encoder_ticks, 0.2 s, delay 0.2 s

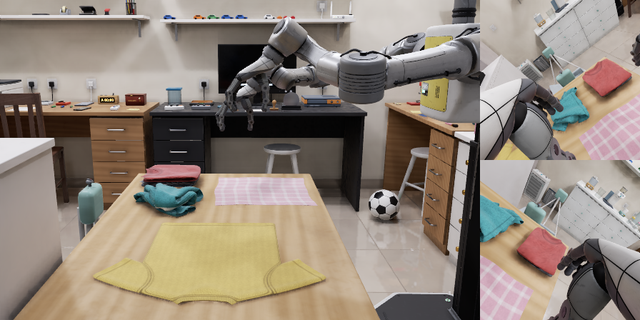R joints 64 45 -63 101 42 -76 68, 741 -146 946, 0 0 -100, 100 1 0, 80, tips 11 3 134, 25 100 136, 6 99 135, -11 98 131. L joints 71 44 -57 111 49 -93 74, 690 96 1047, -1 0 -100, -100 0 1, 72, tips 12 -10 135, 24 -96 136, 6 -101 135, -11 -102 131. Torso joints 704. Base. Camera 679 1485 1222, 3 -97 -24, -100 -3 0
2775,2562,1335,3191,2531,1179,2823,80,11,3,134,25,100,136,6,99,135,-11,98,131,2854,2544,1404,3309,2606,994,2887,72,12,-10,135,24,-96,136,6,-101,135,-11,-102,131,704,0,0,2048

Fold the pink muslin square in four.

2746,2529,1317,3144,2487,1219,2824,69,12,9,134,25,95,136,6,92,135,-11,92,131,2771,2528,1359,3249,2509,1093,2872,74,11,-7,134,24,-95,136,6,-96,135,-11,-97,131,705,0,0,2048
